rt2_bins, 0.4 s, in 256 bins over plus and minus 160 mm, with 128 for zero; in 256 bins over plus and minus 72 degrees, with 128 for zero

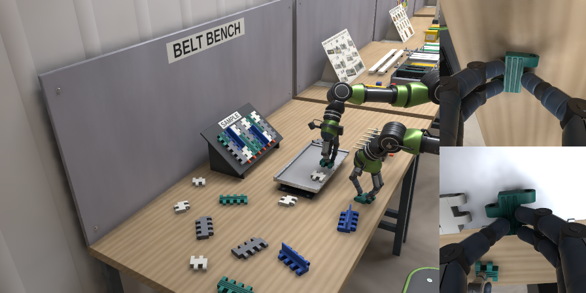R 535 135 912, 0 0 -100, -2 -100 0, 6, tips 0 -12 145, 12 11 147, -12 11 147. L 377 217 859, -1 0 -100, 98 -20 0, 16, tips 0 17 146, 12 -16 147, -12 -16 146. Base. Camera 97 1408 1641, 53 -72 -45, -83 -55 -8

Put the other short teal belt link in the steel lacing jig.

0 129 128 120 128 128 128 255 128 128 128 128 128 128 128 128 128 128 128 123 128 128 128 250 128 122 128 128 134 128 128 134 127 128 128 128
